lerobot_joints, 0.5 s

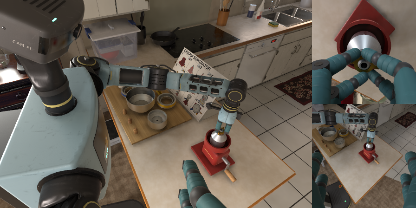R joints 25 86 40 108 -39 97 -106, 309 -298 660, 40 75 -53, 89 -45 4, 112, tips 19 -66 131, 19 66 131, -19 66 131, -19 -66 131. L joints 69 11 -62 56 59 -97 -90, 588 97 217, 0 0 -100, 61 79 0, 0, tips 20 4 128, 19 -12 130, -19 -1 126, -19 13 131. Torso joints 899. Base. Camera 198 -347 864, 15 71 -69, 98 -21 0
{"right_j1.pos": 25.0, "right_j2.pos": 85.7, "right_j3.pos": 39.5, "right_j4.pos": 107.5, "right_j5.pos": -39.5, "right_j6.pos": 96.5, "right_j7.pos": -106.5, "right_grip.pos": 100, "right_thumb_x.pos": 18.6, "right_thumb_y.pos": -65.8, "right_thumb_z.pos": 131.2, "right_index_x.pos": 18.6, "right_index_y.pos": 65.7, "right_index_z.pos": 131.2, "right_middle_x.pos": -18.6, "right_middle_y.pos": 65.7, "right_middle_z.pos": 131.2, "right_ring_x.pos": -18.6, "right_ring_y.pos": -65.7, "right_ring_z.pos": 131.2, "left_j1.pos": 69.4, "left_j2.pos": 11.1, "left_j3.pos": -61.5, "left_j4.pos": 56.0, "left_j5.pos": 59.4, "left_j6.pos": -97.1, "left_j7.pos": -90.1, "left_grip.pos": 0, "left_thumb_x.pos": 20.0, "left_thumb_y.pos": 3.9, "left_thumb_z.pos": 127.5, "left_index_x.pos": 18.6, "left_index_y.pos": -12.3, "left_index_z.pos": 130.3, "left_middle_x.pos": -18.6, "left_middle_y.pos": -0.8, "left_middle_z.pos": 125.7, "left_ring_x.pos": -18.6, "left_ring_y.pos": 12.9, "left_ring_z.pos": 131.2, "t1.pos": 899.2, "forward.pos": 0.0, "left.pos": 0.0, "turn_left.pos": 0.0}

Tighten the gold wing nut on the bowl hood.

{"right_j1.pos": 25.2, "right_j2.pos": 85.6, "right_j3.pos": 39.7, "right_j4.pos": 107.5, "right_j5.pos": -39.4, "right_j6.pos": 96.7, "right_j7.pos": -106.3, "right_grip.pos": 100, "right_thumb_x.pos": 18.6, "right_thumb_y.pos": -65.8, "right_thumb_z.pos": 131.2, "right_index_x.pos": 18.6, "right_index_y.pos": 65.7, "right_index_z.pos": 131.2, "right_middle_x.pos": -18.6, "right_middle_y.pos": 65.7, "right_middle_z.pos": 131.2, "right_ring_x.pos": -18.6, "right_ring_y.pos": -65.7, "right_ring_z.pos": 131.2, "left_j1.pos": 70.1, "left_j2.pos": 11.8, "left_j3.pos": -63.5, "left_j4.pos": 56.6, "left_j5.pos": 61.3, "left_j6.pos": -96.3, "left_j7.pos": -107.4, "left_grip.pos": 8, "left_thumb_x.pos": 18.1, "left_thumb_y.pos": 12.7, "left_thumb_z.pos": 130.4, "left_index_x.pos": 18.6, "left_index_y.pos": -12.3, "left_index_z.pos": 131.2, "left_middle_x.pos": -18.6, "left_middle_y.pos": -12.8, "left_middle_z.pos": 130.8, "left_ring_x.pos": -18.6, "left_ring_y.pos": 12.9, "left_ring_z.pos": 130.2, "t1.pos": 898.9, "forward.pos": 0.0, "left.pos": 0.2, "turn_left.pos": 0.0}
